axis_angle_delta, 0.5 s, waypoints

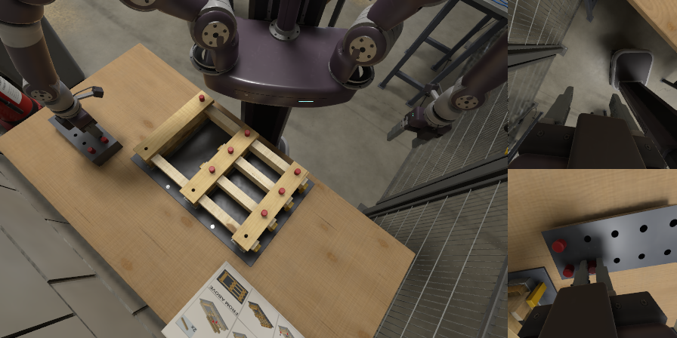R 208 -581 62, 0 0 -100, -59 -81 0, 16. L 188 403 156, 0 0 -100, -20 -98 0, 69. Base. Camera 562 -85 768, -36 4 -93, -6 100 7

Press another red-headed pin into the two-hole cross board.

right position: 0.1 0.4 6.1; gripper: 0.0
left position: 0.0 0.0 0.0; rotation: -0.41 0.91 0.02 0.1
base: 0.0 0.0 0.0
